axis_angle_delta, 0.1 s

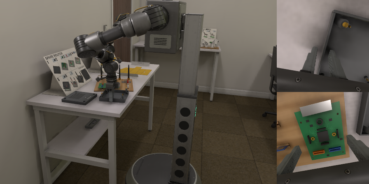R 479 -137 84, 0 0 -100, -34 94 0, 102. L 356 115 25, 0 0 -100, 15 -99 0, 26. Base. Camera -197 1456 596, 25 -91 -34, -96 -28 2

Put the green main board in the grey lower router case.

right position: 0.0 0.0 0.0
left position: 0.0 0.1 3.7; rotation: 0.05 -0.02 1.00 0.3
base: 0.0 0.0 0.0
